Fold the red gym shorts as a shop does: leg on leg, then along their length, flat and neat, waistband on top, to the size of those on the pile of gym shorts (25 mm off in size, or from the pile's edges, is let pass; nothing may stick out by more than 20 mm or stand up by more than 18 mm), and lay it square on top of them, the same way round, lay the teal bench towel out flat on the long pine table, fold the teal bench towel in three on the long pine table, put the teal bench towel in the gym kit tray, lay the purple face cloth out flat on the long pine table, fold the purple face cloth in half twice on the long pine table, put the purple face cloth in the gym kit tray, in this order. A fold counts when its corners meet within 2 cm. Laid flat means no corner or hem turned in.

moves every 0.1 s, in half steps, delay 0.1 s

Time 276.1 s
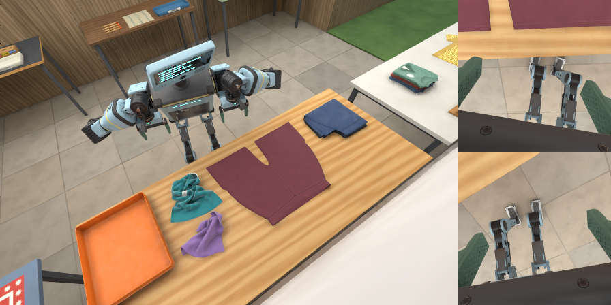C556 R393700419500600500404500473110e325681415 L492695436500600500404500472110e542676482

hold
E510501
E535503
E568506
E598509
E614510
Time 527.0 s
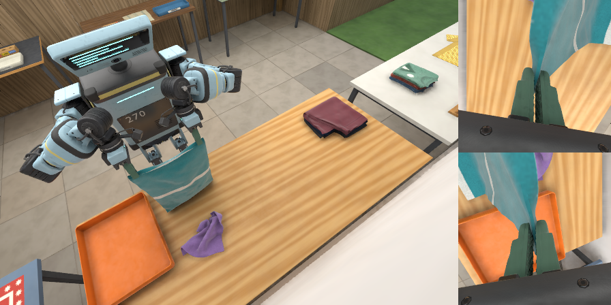C556 R407656335518594471549466420006e330642342 L460656368518594471451534580004e490640439

hold
hold
hold
hold
hold
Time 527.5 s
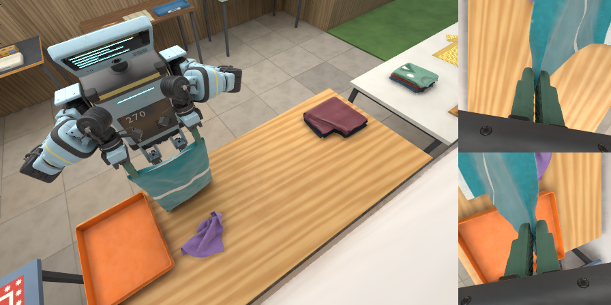C556 R407655336518594471549466420006e330641342 L460655368518594471451534580004e490640439

hold
hold
hold
hold
hold
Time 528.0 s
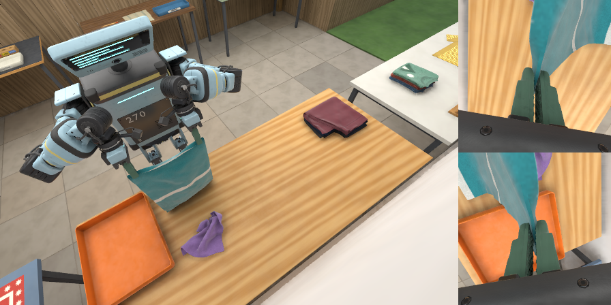C556 R407655336518594470549466420006e330641342 L460655368518594471451535580004e490640439

hold
hold
hold
hold
hold
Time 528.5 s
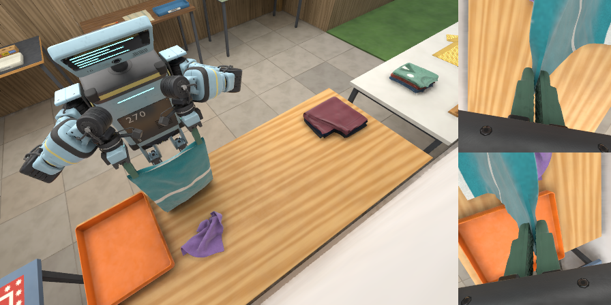C556 R407655336518594470549466420006e330641342 L460655368518594471451535580004e490640439

hold
hold
hold
hold
hold
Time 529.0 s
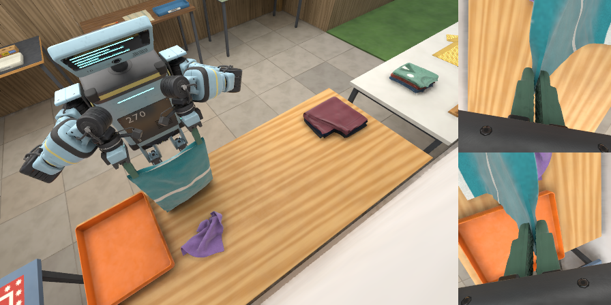C556 R407654336518594470549465420006e330641342 L460655368518594470451535580004e490640439

hold
hold
hold
hold
hold
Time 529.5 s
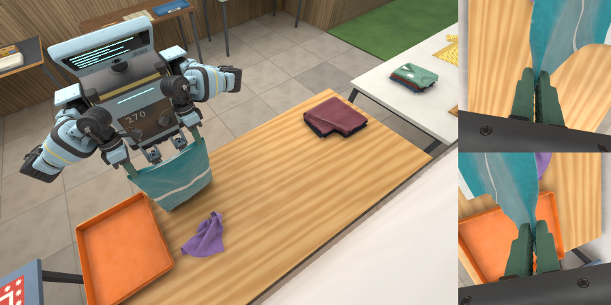C556 R407654336518594470549465420006e330641342 L460655368518594470451535580004e490640439

hold
hold
hold
hold
hold
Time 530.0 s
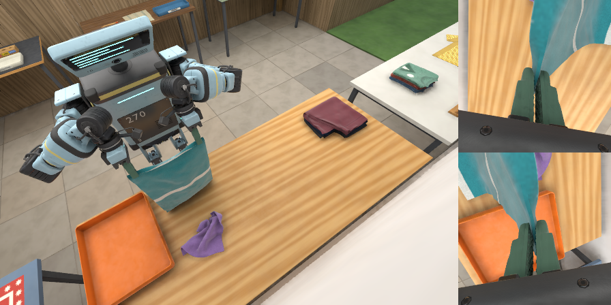C556 R407654336518594470549465420006e330641342 L460655368518594470451535580004e490640439

hold
hold
hold
hold
hold
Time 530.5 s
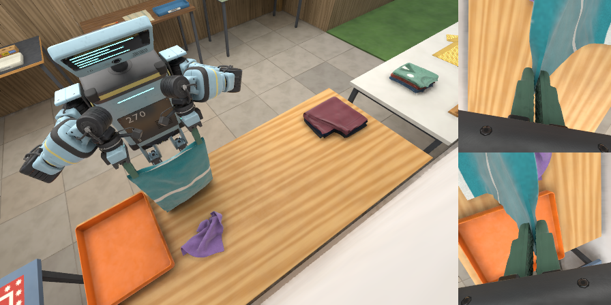C556 R407654336518594470549465420006e330641342 L460655368518594470451535580004e490640439

R500496500 L500498500
R501484498495500497500e492482502 L501484498493500496500e502482508
R502468497488500493500e482464506 L502468497488500493500e504464517
R501452498483500490500e477452507 L502456497483500490500e502454523
R502446497481500488500e477450511 L502450497480500487500e500450526
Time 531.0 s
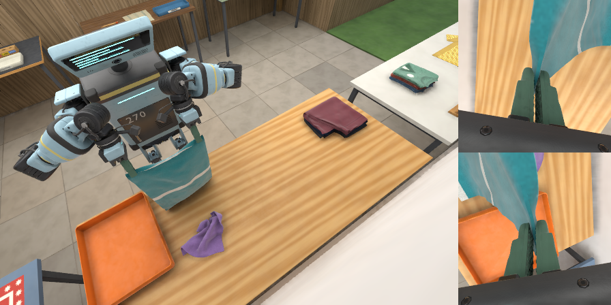C556 R407648335522590463548457423005e328635343 L460649368522590464453543577004e490634442

R503442495480500487500e474446515 L503444495478500486500e498444529
R503440495478500486500e476450516 L504440493478500486500e496448526
R503442495478500486500e484466511 L503442495478500486500e497466520
R504438493478500486500e488476509 L505440496478500486500e498474515
R503436495478500486500 L505438496478500486500
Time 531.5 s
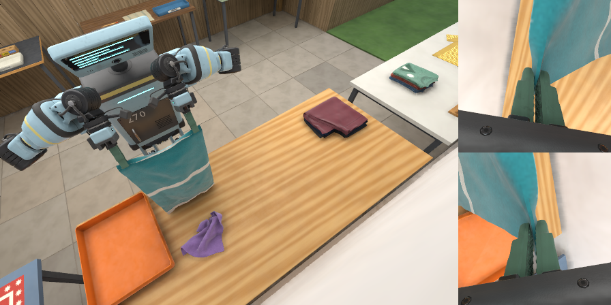C556 R408632334532578447541438433005e323623347 L461633366533578447459563566004e490622448

R502440497480500487500 L504442498480500487500
R501448498481500488500 L501446498481500488500
R498456499485500491500 L502456497485500491500
R498476499491500495500 L500474496490500494500
hold
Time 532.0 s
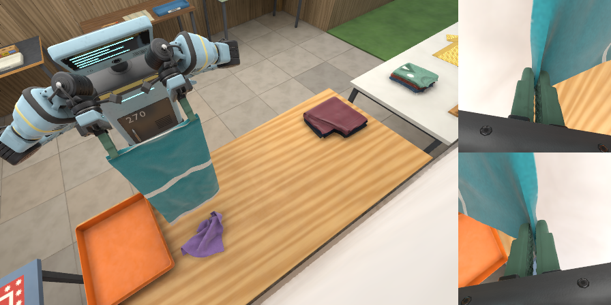C556 R408620333539567436535425443005e321619348 L461621366539566436465575556004e489618450

R501500498
hold
hold
hold
hold
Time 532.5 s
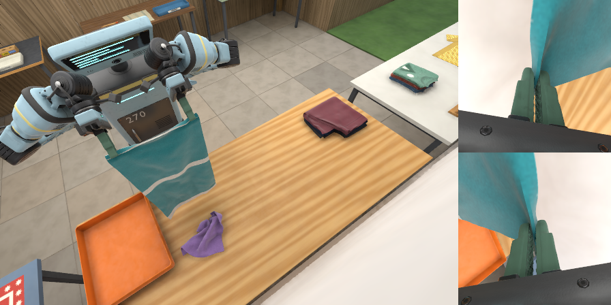C556 R408620333539566436535425444005e321619348 L461621365539566436465575556004e489618450

hold
hold
hold
hold
hold
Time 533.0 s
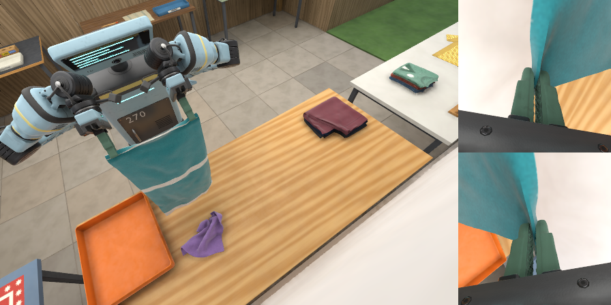C556 R408620333539566436535425444005e321619348 L461621365539566436465575556004e489618450

hold
hold
hold
hold
hold
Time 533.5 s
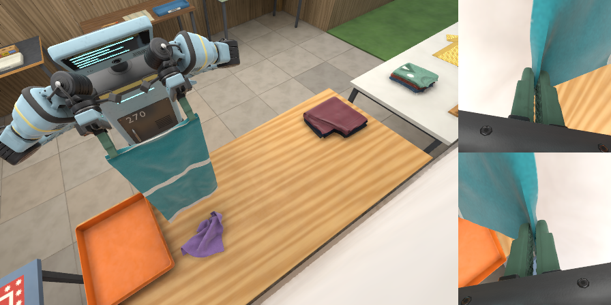C556 R408620333539566436535425444005e321619348 L461621365539566436465575556004e489618450

hold
hold
hold
hold
hold
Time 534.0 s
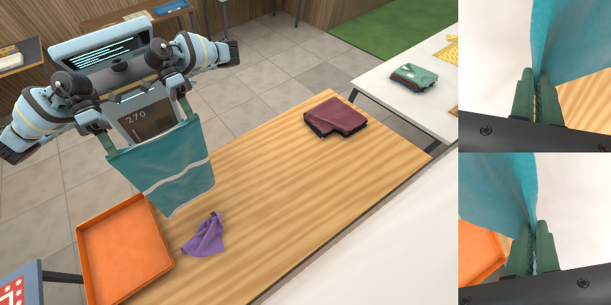C556 R408620333539566436535425444005e321619348 L461621365539566436465575556004e489618450

hold
hold
hold
hold
hold
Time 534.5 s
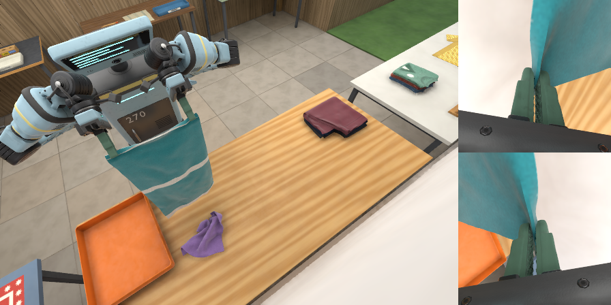C556 R408620333539566436535425444005e321619348 L461621365539566436465575556004e489618450

hold
hold
hold
hold
hold
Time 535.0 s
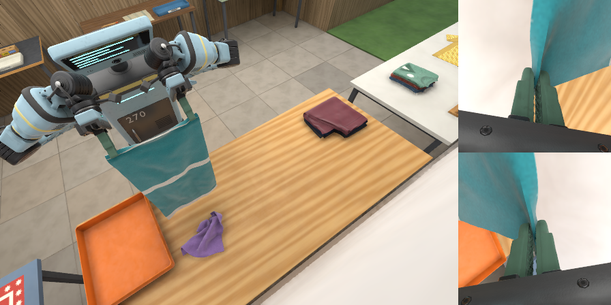C556 R408620333539566436535425444005e321619348 L461621365539566436465575556004e489618450

hold
hold
hold
hold
hold
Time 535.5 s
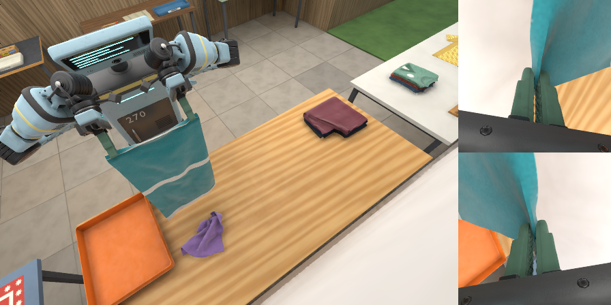C556 R408620333539566436535425444005e321619348 L461621365539566436465575556004e489618450

hold
hold
hold
hold
hold
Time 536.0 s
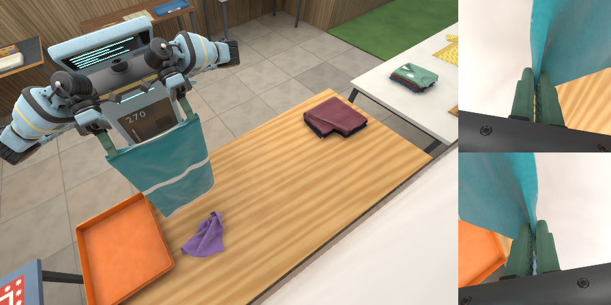C556 R408620333539566436535425444005e321619348 L461621365539566436465575556004e489618450

hold
hold
hold
hold
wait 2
B499501500
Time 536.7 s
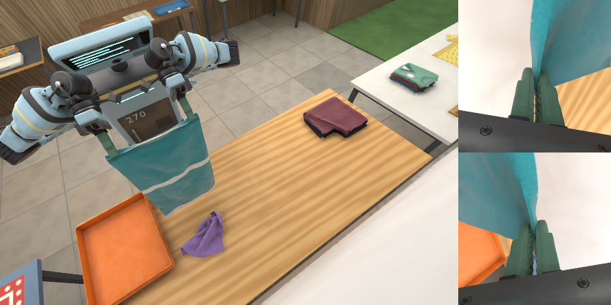C556 R408620333539566436535425444005e321619348 L461621365539566436465575556004e489618450

B497505500
B494509500
B491513500
B488517500
B486521501
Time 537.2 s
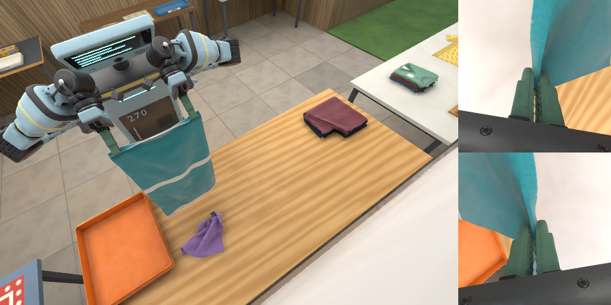C556 R410620337539566436535425443005e324619354 L463621370539566436465575556004e491618456

R501498503 B484524501
B481527500
B479530500
L501498503 B478533501
B477535501
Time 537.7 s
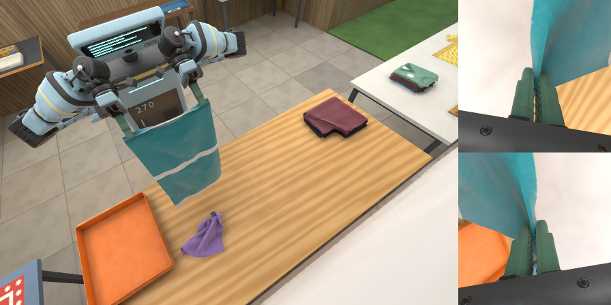C556 R417620353539566436535425444005e332619371 L471621386540566436465575556004e499618473

B476536500
B475537500
B474538501
B473539501
B473539501
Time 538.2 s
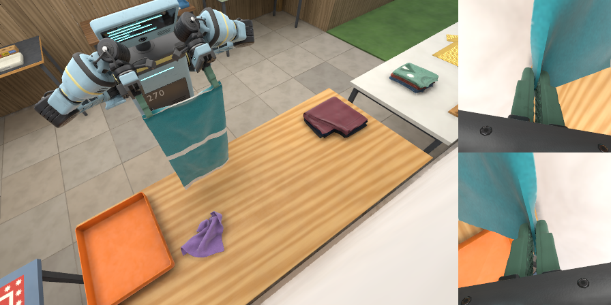C556 R428620376539566436535425444005e342619393 L481621408540566436465575556004e509618496

B474538500
B475537500
B476535500
B477534501
B479532501
